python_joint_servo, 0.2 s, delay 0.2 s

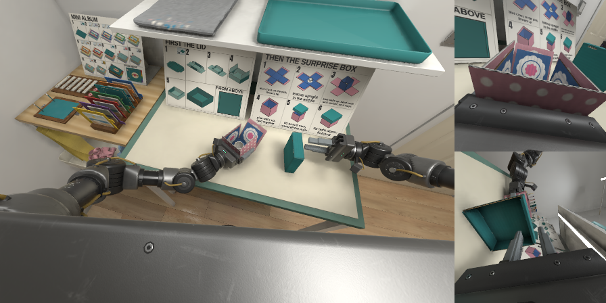R joints 58 65 -104 92 17 52 -29, 477 -279 128, 19 98 -6, 1 6 100, 32. L joints 40 24 -97 98 36 -23 -139, 522 -35 47, 72 -67 -17, -68 -73 0, 100. Torso joints 756. Base. Head 3 59. Camera 119 3 636, 52 3 -85, 6 -100 0
right.servo_j([1.007, 1.140, -1.807, 1.608, 0.303, 0.906, -0.506])
right.gripper.move(0.032)
left.servo_j([0.691, 0.415, -1.693, 1.718, 0.631, -0.394, -2.425])
left.gripper.move(0.100)
torso.move(0.756)
base.move(0.000, 0.000, 0.000)
head.move(0.060, 1.024)

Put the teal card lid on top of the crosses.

right.servo_j([1.559, 1.205, -2.024, 1.895, -0.367, 0.495, -0.628])
right.gripper.move(0.044)
left.servo_j([0.693, 0.415, -1.693, 1.719, 0.630, -0.396, -2.425])
left.gripper.move(0.098)
head.move(0.058, 1.024)
